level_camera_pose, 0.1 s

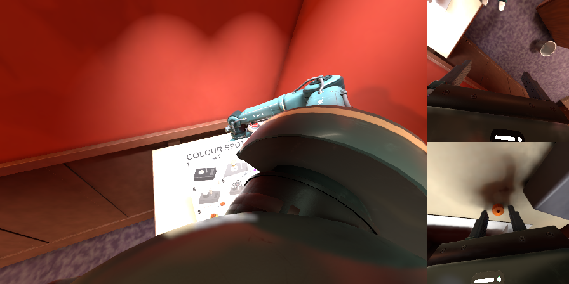R 143 554 462, 22 96 -19, 69 -1 72, 44. L -417 94 52, 0 100 0, -64 0 -77, 110. Base. Head -50 44. Camera 584, 0 70 72, 100 0 0
R536638366522596481569499572044 L396523263500600500436500423110 B500500500 E500500

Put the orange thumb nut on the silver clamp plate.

R536641365522596481569499572044
